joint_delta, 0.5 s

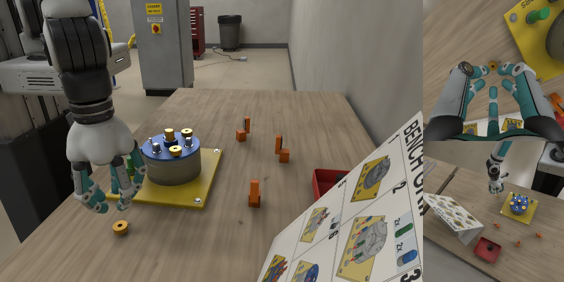R joints 48 29 118 0 33 -50, 370 -338 83, 0 0 -100, 100 3 0, 35, tips 0 -26 147, 24 -8 146, 15 20 147, -15 21 146, -24 -8 147. Torso joints 755. Base. Camera 626 -697 392, -19 87 -46, 98 20 -4

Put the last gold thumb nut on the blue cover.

R503542493499464200501t500500500i500500500m500501500r499500500l500499500
